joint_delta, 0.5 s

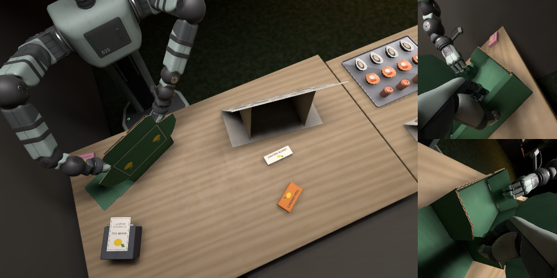R joints 122 18 -12 89 -44 -28 -107, 523 -239 837, 32 -1 -95, -18 98 -8, 0, tips 12 33 104, 17 43 104, 3 43 104, -11 43 102. L joints 116 13 40 110 5 2 -71, 431 -32 837, 1 -3 -100, -28 96 -4, 19, tips 13 -25 103, 18 -56 105, 4 -57 104, -10 -61 102. Torso joints 685. Base. Camera 928 -10 1732, -33 15 -93, 54 84 -6

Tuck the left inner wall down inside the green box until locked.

R500500500500500501500500t501515494i500492496m500495497r500498499 L502503495505501500498481t501488497i499511497m500507499r500503500 B500500500
